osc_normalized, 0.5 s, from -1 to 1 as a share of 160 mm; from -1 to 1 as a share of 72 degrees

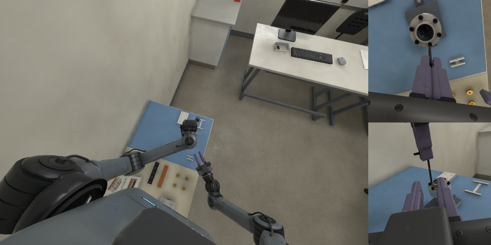R 309 -20 181, 61 79 0, 79 -61 0, 24. L 387 88 199, 0 0 -100, -33 -94 1, 4. Base. Camera 207 25 1013, 29 16 -94, 47 -88 0

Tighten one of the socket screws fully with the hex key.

[0.000, 0.000, 0.000, 0.000, 0.000, 0.000, 0.49, -0.006, -0.008, -0.093, 0.000, 0.000, 0.000, 1.00, 0.000, 0.000, 0.000]
